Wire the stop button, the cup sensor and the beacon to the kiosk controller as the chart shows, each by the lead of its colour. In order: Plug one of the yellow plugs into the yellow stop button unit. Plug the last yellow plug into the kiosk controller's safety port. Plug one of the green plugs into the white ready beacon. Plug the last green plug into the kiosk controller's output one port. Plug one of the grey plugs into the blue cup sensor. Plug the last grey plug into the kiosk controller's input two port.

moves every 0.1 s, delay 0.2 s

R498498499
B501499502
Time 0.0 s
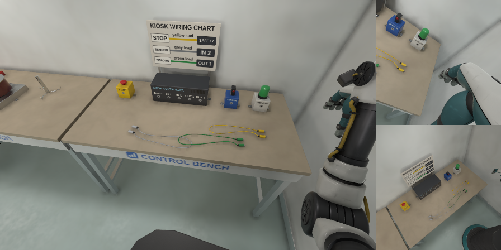C546 R608589342500600500530500595096t515488623i521606624m504606625r487607622l472604602e577603278 E517546

B502498508
B505496517
B508494526
R500499501 B510493533
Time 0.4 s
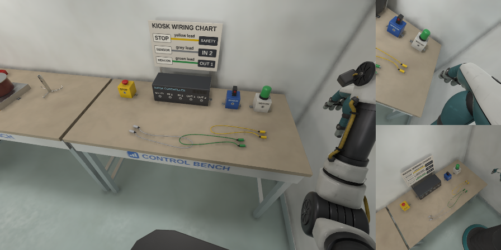C546 R608588342500600500530500595096t515488623i521606624m504606625r487607622l472604602e578603278 E517546

B512491541
B515489549
B517488555
B519486562
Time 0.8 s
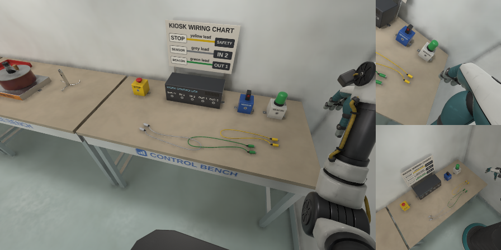C546 R608588342500600500530500595096t515488623i521606624m504606625r487607622l472604602e578603277 E517546

B521485567
B523484572
B524484575
B525484579
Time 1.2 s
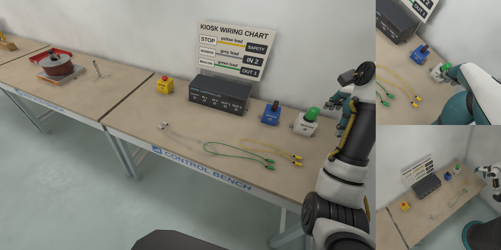C546 R608588342500600500530500595096t515488623i521606624m504606625r487607622l472604602e578603276 E517546

B525483581
B525483582
B526483582
B526482582
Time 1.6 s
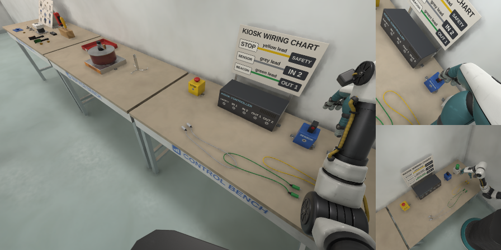C546 R607589342500600500530500595096t515488623i521606624m504606625r487607622l472604602e577603275 E517546

B525482581
B525483580
B524484576
B522485572
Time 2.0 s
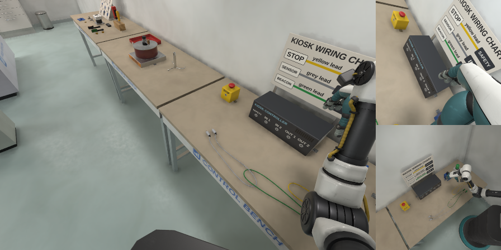C546 R607589342500600500530500595096t515488623i521606624m504606625r487607622l472604602e577603276 E517546

B521486567
B519486562
B517487556
B515489549
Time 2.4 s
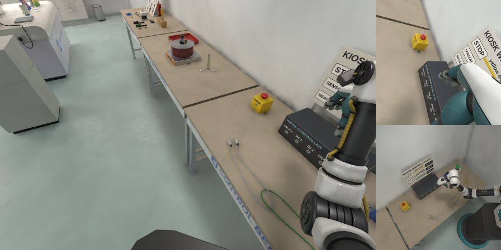C546 R607588342500600500530500595096t515488623i521606624m504606625r487607622l472604602e577603276 E517546

B513491542
B511492535
B508494526
B505496518
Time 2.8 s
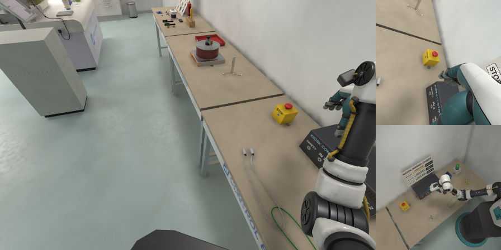C546 R607589341500600500530500595096t515488623i521606624m504606625r487607622l472604602e577603277 E517546

B503498510
hold
hold
hold
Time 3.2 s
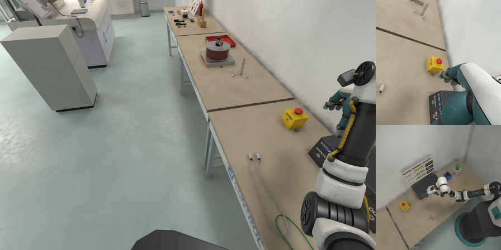C546 R607588341500600500530500595096t515488623i521606624m504606625r487607622l472604602e577603278 E517546

E493501
E474502
E444505
E411508
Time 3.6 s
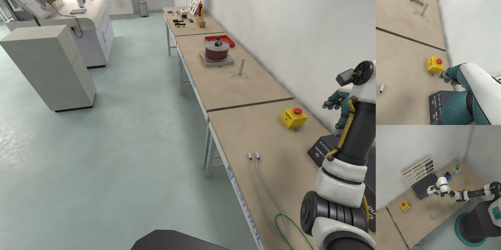C546 R606588343500600500528500596096t515488623i521606624m504606625r487607622l472604602e577603280 E516546

E382511
E362513
E351514
E350514
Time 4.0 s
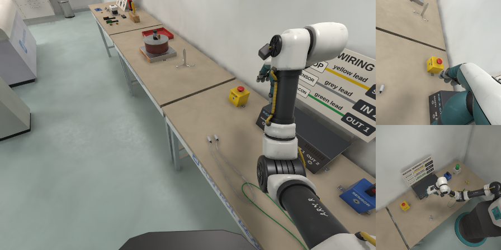C548 R556588375500600500490500600096t515488623i521606624m504606625r487607622l472604602e553602305 E494548

E360512
E382510
E411508
R500498498 E446505
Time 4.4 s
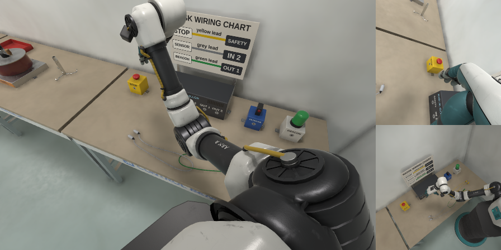C551 R460587381500600500433500574096t515488623i521606624m504606625r487607622l472604602e499601323 E458552

hold
hold
hold
hold
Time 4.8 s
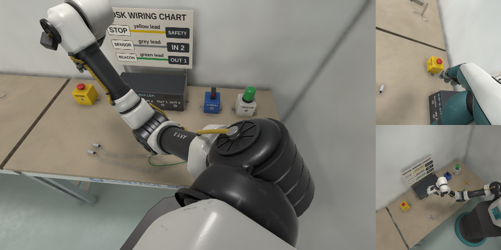C552 R426586367500600500417500556096t515488623i521606624m504606625r487607622l472604602e478601320 E444553

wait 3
Ri499500500m500495500r500499500
Ri497500500m500471496r500482501l500495503
Ri495500500m501446477r501452490l503467506
Ri495500500m502447460r502437461l507440489
Rm502467455r502455449l507442460
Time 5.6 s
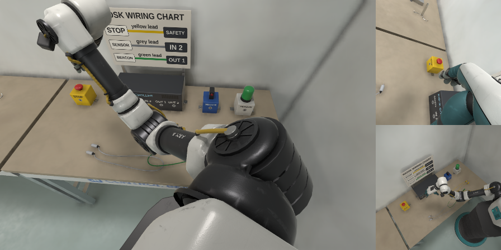C552 R425586367500600500417500555096t515488623i521606624m504603625r487606622l472604602e477601320 E443553

Rm501489470r502481459l502469454
Rr501497482l501494468
Rr500499496l501500491
Rr500500495l501500496
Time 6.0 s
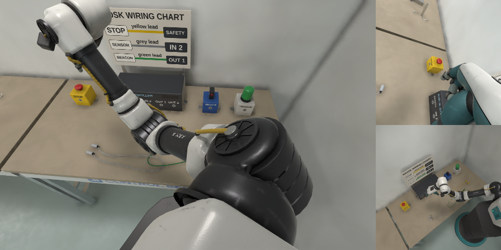C552 R425586367500600500417500556072t515488623i515605624m506544578r490541574l478538572e477601320 E443553

hold
Rl500500498
Rl500500499
hold
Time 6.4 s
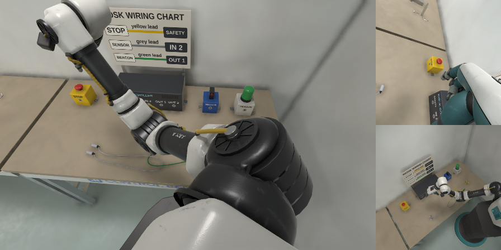C552 R425586367500600500417500555072t515488623i515605624m506544575r490540567l479539560e477601320 E443553

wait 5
R497491511504502505500t500508502i500486502
R493482524509504511500t500512501i500483498
R492473537513506517500t500512501i500485496
R494467546517507520500t500510498i500488486
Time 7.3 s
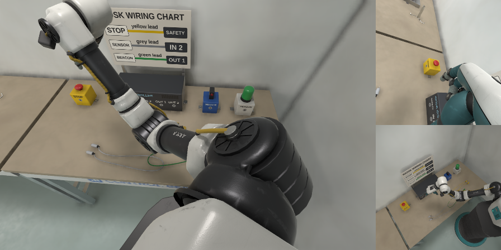C552 R424584370495600504418494557064t515491624i515598625m506544575r490540566l479539559e478601321 E443553

R498462549519507522500t500509493i501488485
R502457549522507523500t500512486i501489488
R507454546523506522500t500511484i501490495
R512452543525506521500t501512488i501491499
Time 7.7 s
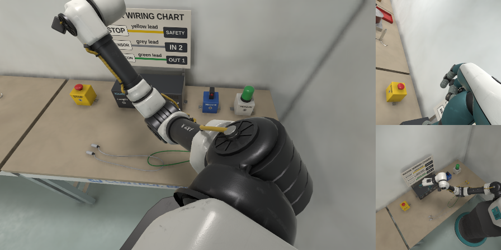C552 R421572388472593525428463559042t515505623i515580613m506544575r490540566l479539559e486599328 E443553

R518450538527505520500t501512494i501495500
R522451530528504517500i500499500
R522458520526503513500t500504499i501493498m500500499r500500499l500500499
R519465512524501510500t500498500i500499500m501500500r500501500l501500500
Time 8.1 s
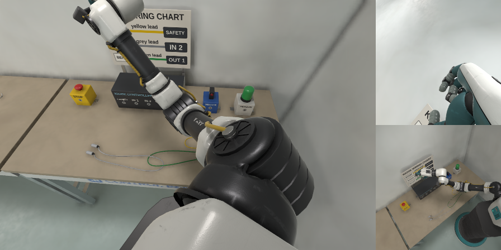C552 R426549410450562560452422540020t517521607i517569608m506544575r490540566l479539559e498598335 E443553

R514474505519500507500t500499500
R510482500514500504500t500503499i500498499m500500499
R505489498509500502500t501512497i502489496m500500497r500500497l500501498
Rt500502500i500498500m499500500r500499500l499500500
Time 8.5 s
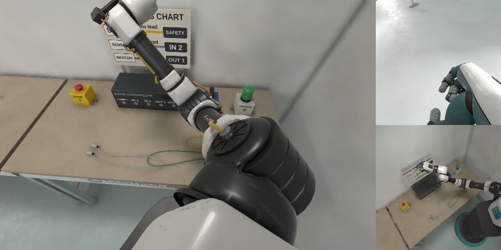C552 R433535416445534576463408515018t517523606i517568608m507544574r490541566l479539559e509597339 E443553

Ri499504501m500500501l500500501
Rt500496502m500500502r500500502
Ri499504501
hold
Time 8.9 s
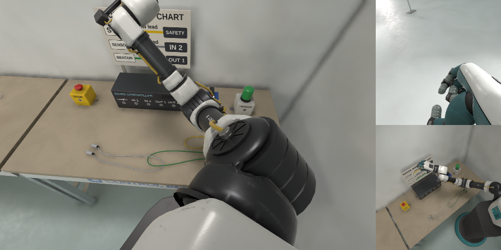C552 R434533416444530578464407510013t517527606i518566607m506543574r490540566l479539559e511598339 E443553

R501497498
R500496497
R500496497
hold
hold
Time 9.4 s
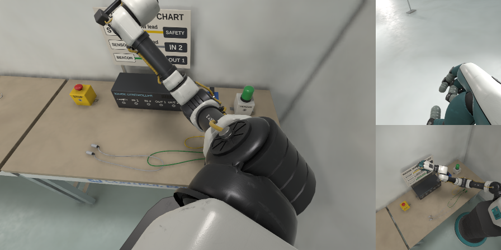C552 R434533416445530578464407510014t517526607i517568608m506543574r490540566l479539560e511597339 E443553

hold
R501497498501500500500
R503496498504500500500
R506495498508500500500
R508495498512500499500
R508494496515499499500
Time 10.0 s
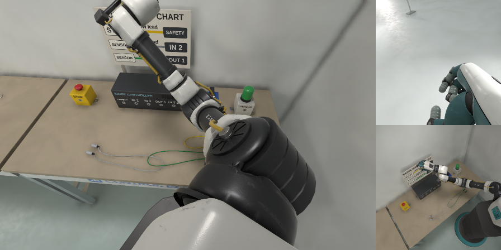C552 R434533416445528578464407508014t517526607i517568608m506543574r490540566l479539560e512597339 E443553

R507495492517497498500
R506496488519496496500
R504499484521494494500
R501503480521492492500
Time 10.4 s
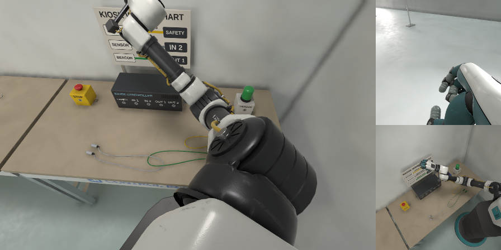C552 R437531415444513582462408488014t517526607i517568608m506543574r490540566l479539560e519598340 E443553

R499507477521491491500
R497510476519490490500
R497513476517489490500
R497516477514489490500
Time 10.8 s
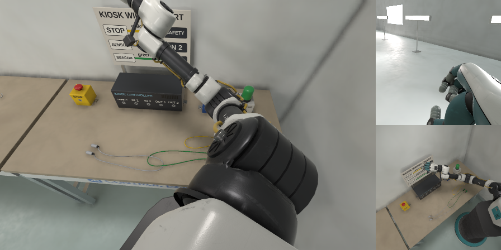C552 R438532407436495576455421457014t517526607i517568608m506543574r490540566l479539560e530596340 E443553

R498515480511491491500
R498512484508493492500
R499508489505495494500
R499503494502497497500
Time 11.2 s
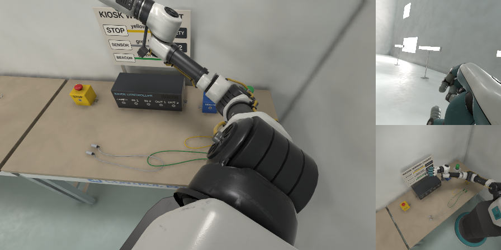C552 R436539398424490565453439436014t517526607i517568608m506543574r490540566l479539560e538594340 E443553

hold
R499498499
hold
hold
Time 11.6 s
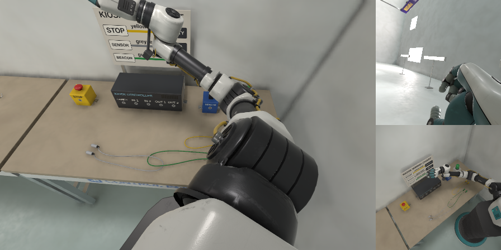C552 R436541395421491561453445431014t517526607i517568608m506543574r490540566l479539560e540593341 E443553

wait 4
R498512491505496494500
R498528483509493488500
R500542477511490483500
R503552474512488480500
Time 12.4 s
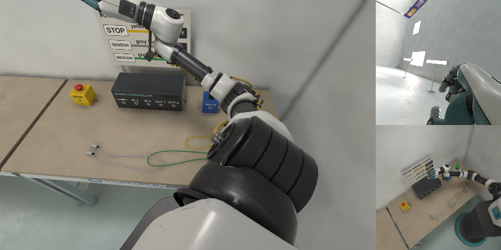C552 R436543394419492559453448428014t517526607i517568608m506543574r490540566l479539560e541592341 E443553

R507561474511487477500
R510563474509487476500
R515565476508487475500
R519564478507487475500
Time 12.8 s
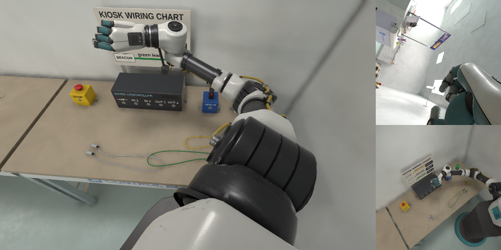C552 R437569382410511543456477413014t517526607i517568608m506543574r490540566l479539560e549589340 E443553

R523561481505488476500
R527560482504489475500
R532559483504489475500
R535556484503490475500
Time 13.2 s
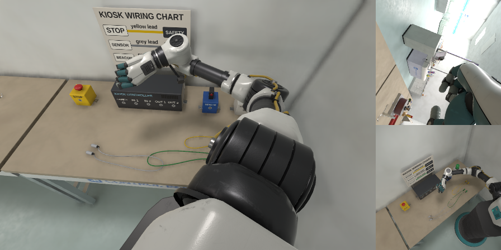C552 R446598373413539530468500405014t517526607i517568608m506543574r490540566l479539560e555586338 E443553

R540554484502490475500
R544551485502490475500
R547548487502491475500
R549545488501492475500
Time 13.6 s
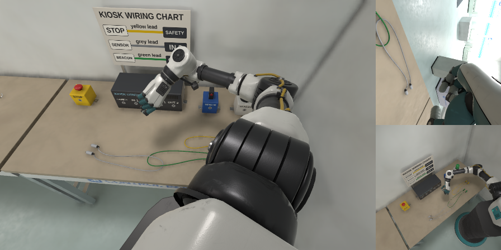C552 R462624366428567520485513402014t517526607i517568608m506543574r490540566l479539560e560583337 E443553

R552542490501492475500
R554539491501493476500
R558536492500493475500
R560532493500494475500
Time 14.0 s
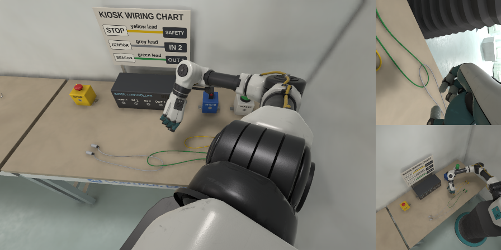C552 R485644361454588514502517402014t517526607i517568608m506543574r490540566l479539560e563580336 E443553

R563528495500495474500
R565523497500496474500
R566518499499497475500
R567515500499499474500
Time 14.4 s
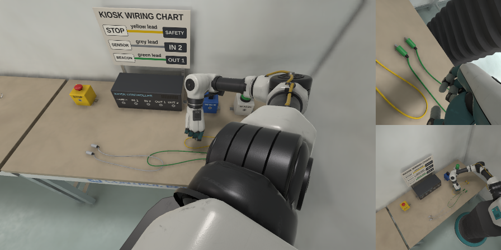C552 R512659359487599511516514402014t517526607i517568608m506543574r490540566l479539560e567578335 E443553

R567512502499502475500
R565509503499505476500
R555509504499509480500
R543510502499513485500
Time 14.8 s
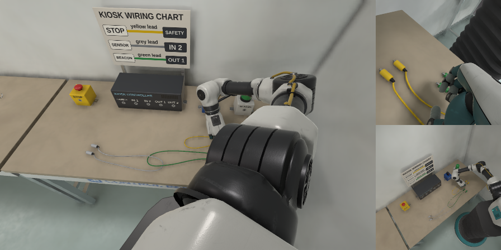C552 R543665360523597509520505402014t517526607i517568608m506543574r490540566l479539560e569578334 E443553

R527512501499514491500
R513511500500513496500
R504507499500508499500
hold
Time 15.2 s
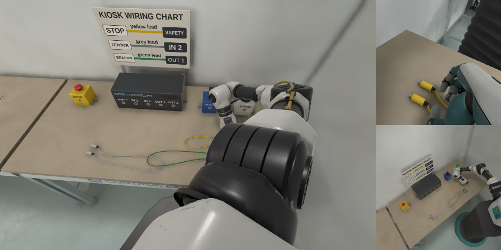C552 R560670360542591501502500400014t517526607i517568608m506543574r490540566l479539560e568583331 E443553

hold
hold
hold
hold
R499498500
